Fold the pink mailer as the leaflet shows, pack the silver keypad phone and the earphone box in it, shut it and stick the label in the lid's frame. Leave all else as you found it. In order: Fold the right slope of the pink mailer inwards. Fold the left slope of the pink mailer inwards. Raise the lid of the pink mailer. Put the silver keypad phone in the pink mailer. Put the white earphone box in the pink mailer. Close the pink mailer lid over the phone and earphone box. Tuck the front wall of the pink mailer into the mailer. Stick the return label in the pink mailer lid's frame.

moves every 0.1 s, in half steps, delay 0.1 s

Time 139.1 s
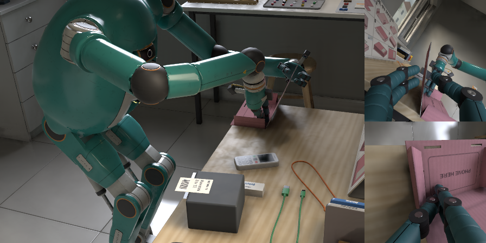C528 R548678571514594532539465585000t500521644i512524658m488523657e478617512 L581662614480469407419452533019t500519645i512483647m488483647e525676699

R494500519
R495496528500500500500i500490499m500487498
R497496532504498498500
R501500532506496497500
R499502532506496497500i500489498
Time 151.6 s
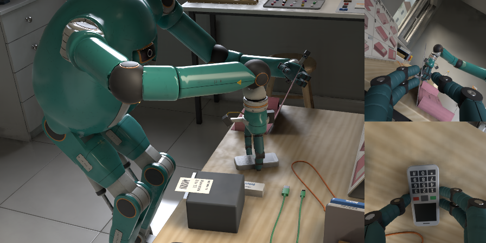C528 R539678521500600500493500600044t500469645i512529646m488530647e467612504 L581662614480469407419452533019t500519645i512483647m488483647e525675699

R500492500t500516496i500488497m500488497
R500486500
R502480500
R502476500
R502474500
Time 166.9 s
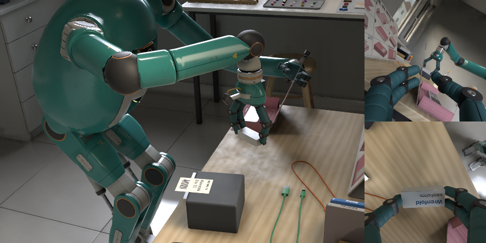C528 R537661529500600500446500584065t500456646i512538647m488538647e467606505 L581662614480469407419452533019t500519645i512483647m488483647e524675699

R506500555500530500500
R508502557500530500500
R508502557502532500500
R508498553502532500500
R508496553500532500500
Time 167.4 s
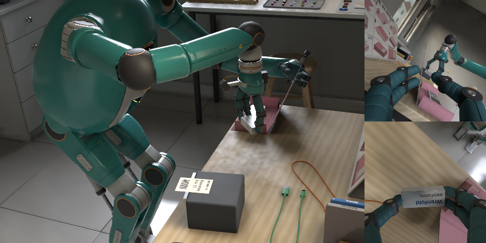C528 R539661543500600500471500596065t500456646i512538647m488538647e473606508 L581662614480469407419452533019t500519645i512483647m488483647e524675699

R510498555500532500500
R516500558500532500500e535494526
R520500560500532500500 Le500506502
R525500563500530500500
R533500564500530498500
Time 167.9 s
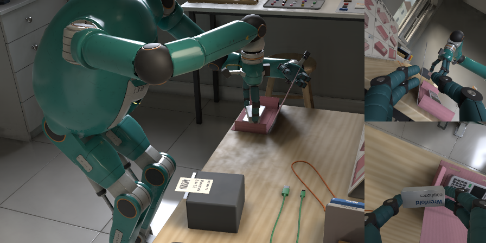C528 R542661559500600500501500600065t500456646i512538647m488538647e482606515 L581663614480470407419451533019t500519645i512483647m488483647e524676699

R531510566500530500500
R533504568500530500500
R531508566500530500500
R530512560500526498500
R528526541500516498500
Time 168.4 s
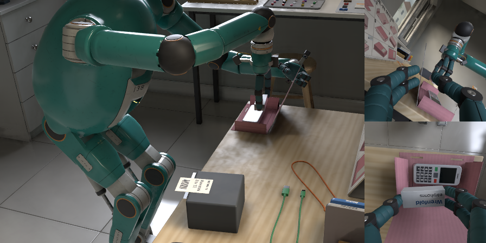C528 R552663579500600500533500595065t500456646i512538647m488538647e496607532 L581662614480469407419452533019t500519645i512483647m488483647e524675699

R524540519
R517538508502502500500
R510528505
R504514502
hold
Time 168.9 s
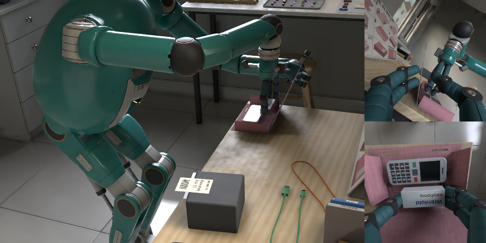C528 R557671584500600501538499593065t500456646i512538647m488538647e499612537 L581662614480469407419452533019t500519645i512483647m488483647e524675699

hold
R500500500
R502504502
R501506506
R501508508
R499510506
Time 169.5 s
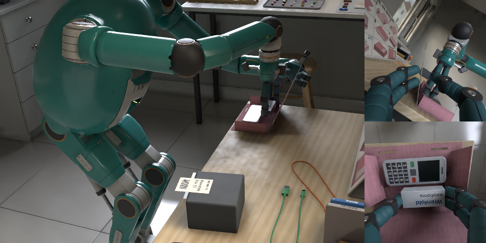C528 R557672584500600501538499593065t500456646i512538647m488538647e499612537 L581662614480469407419452533019t500519645i512483647m488483647e525675699

R500512502
R500512500
R498512498
R498510498
R500508500
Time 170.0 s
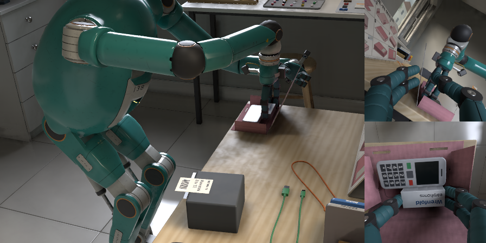C528 R557675585500600501537499593065t500456646i512538647m488538647e499614538 L581662614480469407419452533019t500519645i512483647m488483647e525675699

R500506500
R500504500
R500504500
hold
R500500500
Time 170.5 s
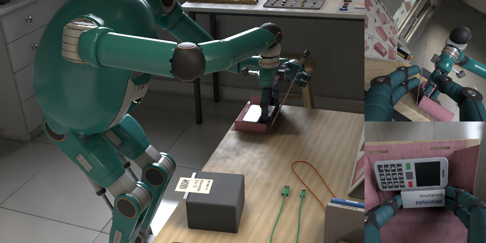C528 R557677585500600501537499593065t500455645i512538647m488538647e499615538 L581662614480469407419452533019t500519645i512483647m488483647e525675699

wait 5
Rt500509499i500492499m500493499
Rt500504500i500497500m500497500
R498500498t500499500i500501500m500501500
R498498498t500498500i500502500m500502500
R496494498t500497500i500503500m500503500
R496490498t500496500i500504500m500504500
R498484498
